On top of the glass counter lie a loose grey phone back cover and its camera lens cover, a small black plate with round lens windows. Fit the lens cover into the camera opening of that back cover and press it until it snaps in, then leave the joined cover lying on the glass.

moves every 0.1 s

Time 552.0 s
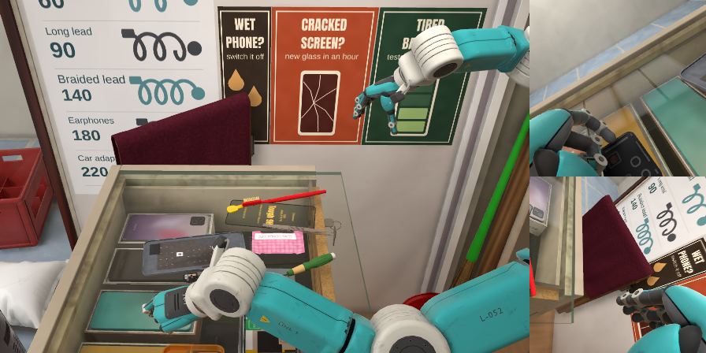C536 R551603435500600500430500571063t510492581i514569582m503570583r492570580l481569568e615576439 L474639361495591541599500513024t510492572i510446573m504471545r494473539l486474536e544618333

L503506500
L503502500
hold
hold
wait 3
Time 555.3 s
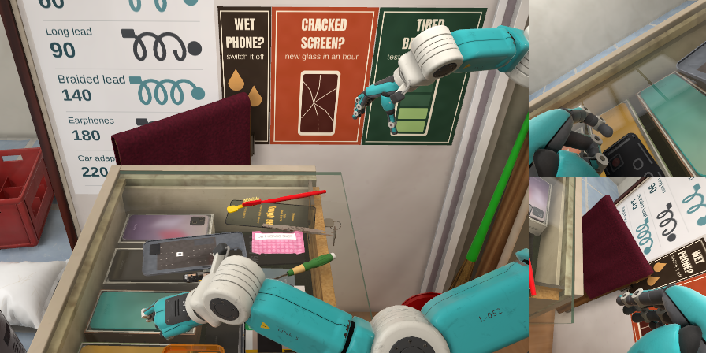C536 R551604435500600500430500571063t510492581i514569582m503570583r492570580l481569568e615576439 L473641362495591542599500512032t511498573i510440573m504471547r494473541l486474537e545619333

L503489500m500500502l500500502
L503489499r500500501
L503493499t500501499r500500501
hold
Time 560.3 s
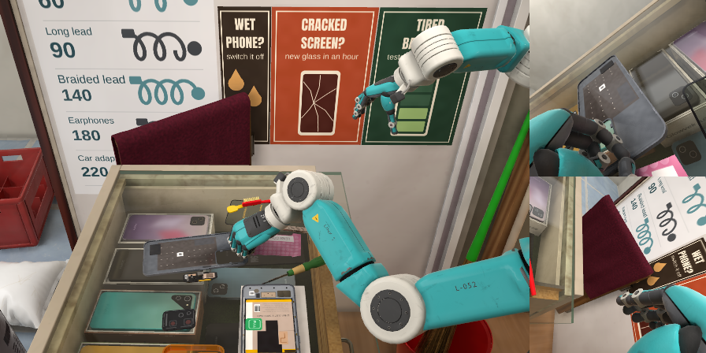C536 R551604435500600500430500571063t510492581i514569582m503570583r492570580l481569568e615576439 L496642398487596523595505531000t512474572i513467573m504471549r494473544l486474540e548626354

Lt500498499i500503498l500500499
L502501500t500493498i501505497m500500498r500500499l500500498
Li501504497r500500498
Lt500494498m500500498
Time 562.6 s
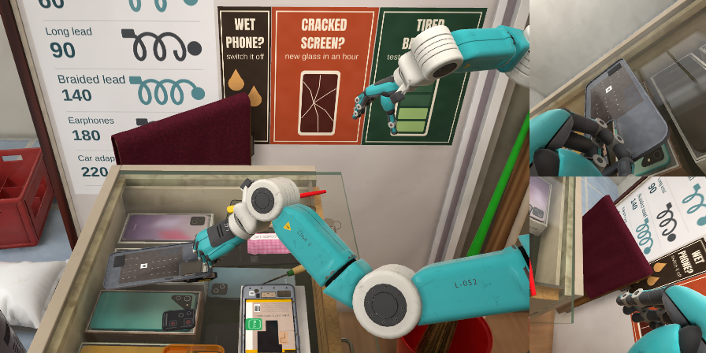C536 R551604435500600500430500571063t510492581i514569582m503570583r492570580l481569568e615576439 L482639388487596523595505531000t511474572i513467573m504471543r493472538l486473535e544620351

L493499475
L496499473
L499499472
L502499472
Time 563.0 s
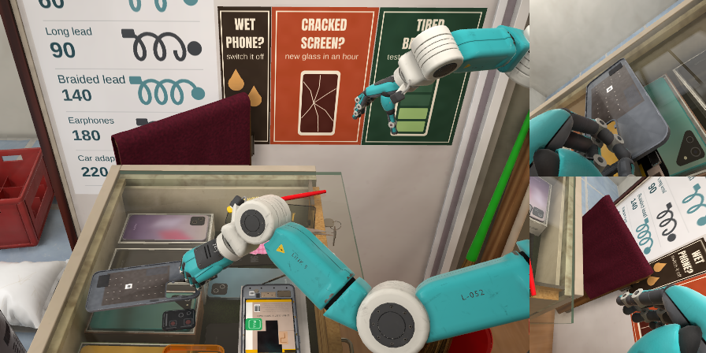C536 R551603435500600500430500571063t510492581i514569582m503570583r492570580l481569568e615576439 L479639377487596523595505531000t511474572i513467573m504471544r493473539l486473535e544621344

L503499475500501500500
L504500479
L504501484
L504501489
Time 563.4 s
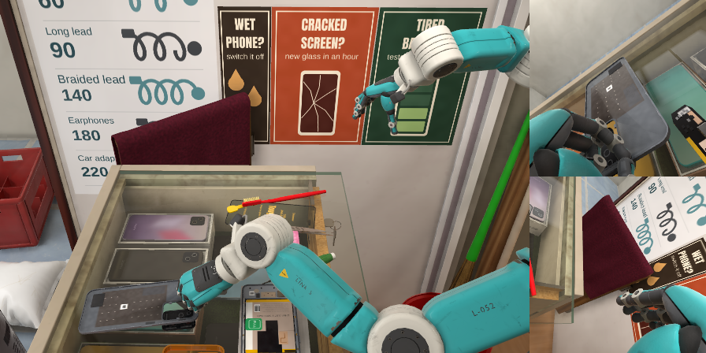C536 R551603435500600500430500571063t510492581i514569582m503570583r492570580l481569568e615576439 L480639368487596524595505530000t511474572i513467573m504471544r493473539l486473535e545622336

L504501493
hold
hold
hold
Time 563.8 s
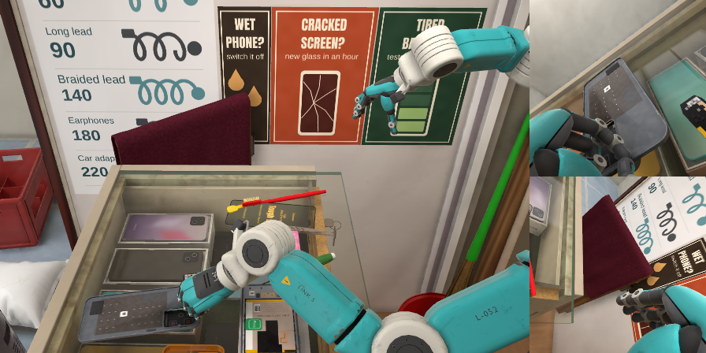C536 R551604435500600500430500571063t510492581i514569582m503570583r492570580l481569568e615576439 L480640366487596524595505530000t511474572i513467573m504471544r493473539l486473535e546622334

L501500499500499500500
L501501499500498500500
L501502500
L502502500
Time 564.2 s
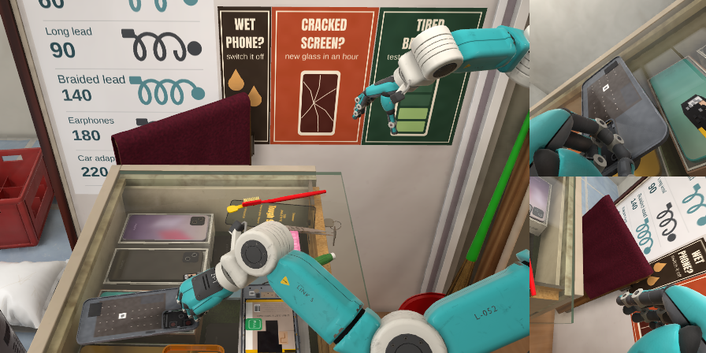C536 R551604435500600500430500571063t510492581i514569582m503570583r492570580l481569568e615576439 L480641366487596523595505531000t511474572i513467573m504471544r493473539l486473535e546622335

hold
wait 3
Lt501497498i500503498
Lt500499499i500501499
Lt500501500i500499500
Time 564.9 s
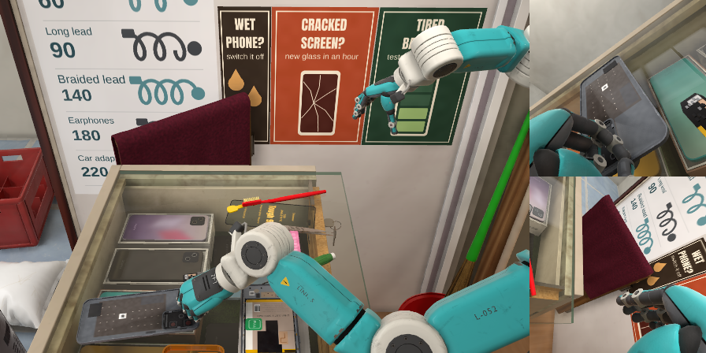C536 R551604435500600500430500571063t510492581i514569582m503570583r492570580l481569568e615576439 L480641366487596523595505531000t511474572i513467573m504471544r493473539l486473535e546622335

Lt500503500i500497500
Lt500506501i500494501
Lt500505500i499492500m500500502r500500501l500500501
Lm500500504r500501503
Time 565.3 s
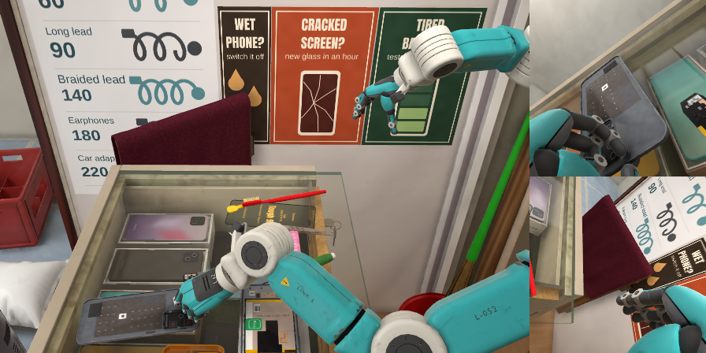C536 R551604435500600500430500571063t510492581i514569582m503570583r492570580l481569568e615576439 L480641366487596523595505531004t511479572i513460573m504471545r493473540l486473535e546622335

Lt500501500l500501503
Li499499500m500500503r500500503
L502495499r500500501l500500503
L501492498501500499500r500500501l500500501
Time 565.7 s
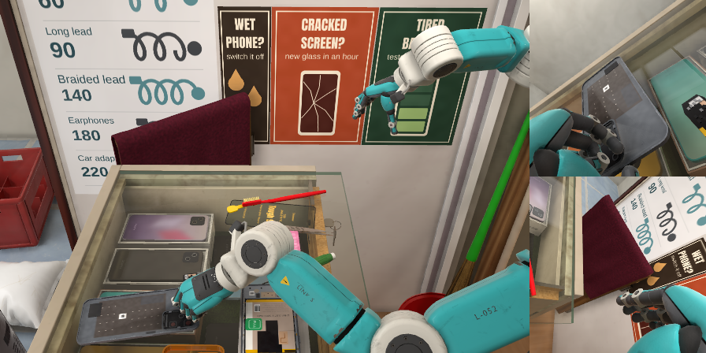C536 R551604435500600500430500571063t510492581i514569582m503570583r492570580l481569568e615576439 L480640366487596523595505531005t511480572i511458573m504471548r493473543l486474539e546622335

L497492495501500498500r500500501l500500501
L492494491501500497500
L488497488
L488498488500500498500
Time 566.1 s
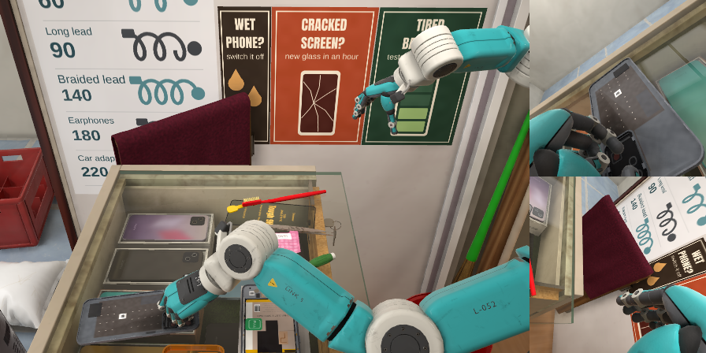C536 R551604435500600500430500571063t510492581i514569582m503570583r492570580l481569568e615576439 L475638362491596525595501531005t511480572i511458573m504471548r493473543l485474539e544619336

L493499492
hold
hold
hold
L507499503500500501500
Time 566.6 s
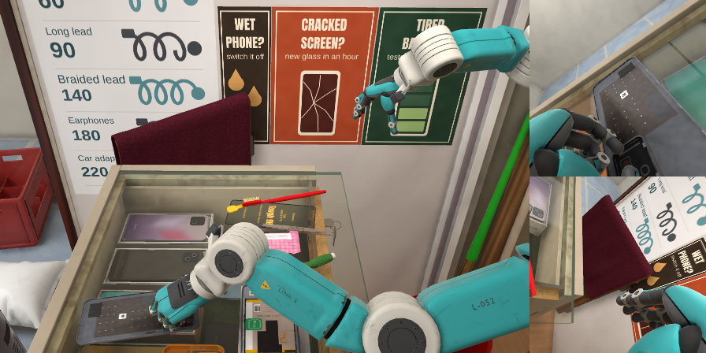C536 R551603435500600500430500571063t510492581i514569582m503570583r492570580l481569568e615576439 L474638361492597524595500531005t511480572i511458573m504471548r493473544l485474539e543617337

L511499506500500502500
L515499509500501502500
L517499511500501502500
L515502509499501502500
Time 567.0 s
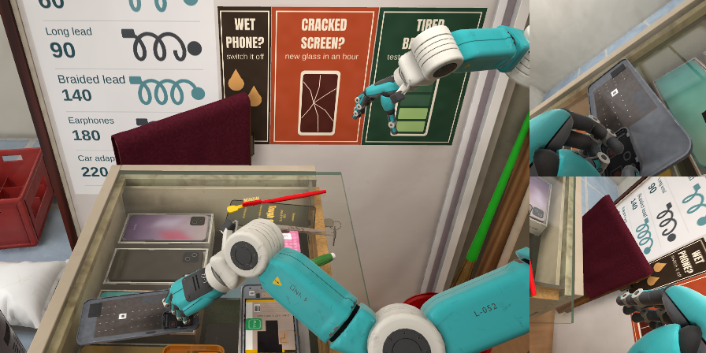C536 R551603435500600500430500571063t510492581i514569582m503570583r492570580l481569568e615576439 L478638365489596524595503531005t511480572i511458573m504471548r493473544l485474539e545620335

L510504506499501502500
L506505503e501501498
L503505501500500501500e500500499
hold
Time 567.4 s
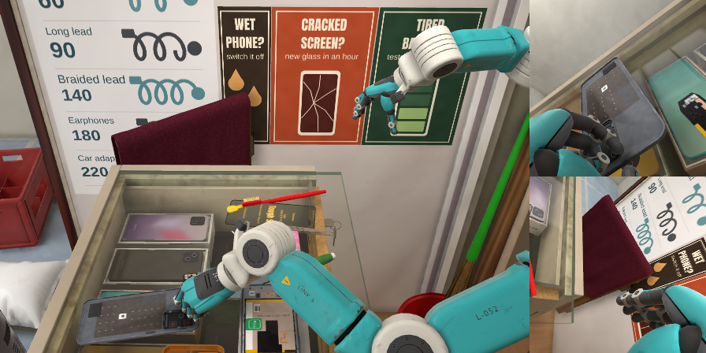C536 R551604435500600500430500571063t510492581i514569582m503570583r492570580l481569568e615576439 L481641367487596523595505530005t511480572i511458573m504471548r493473544l485474539e546622334

L502500499
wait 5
L502499499
hold
hold
hold
Lt500495500i500505500
